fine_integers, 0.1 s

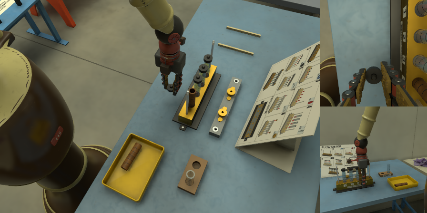R 483 325 898, -1 0 -100, 99 -17 -1, 29. Camera 648 -200 1668, -20 48 -86, 96 28 -7
48270,32525,89847,-23967,-20270,88,2939

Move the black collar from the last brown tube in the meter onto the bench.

48250,32454,85947,-23978,-20282,-44,2188
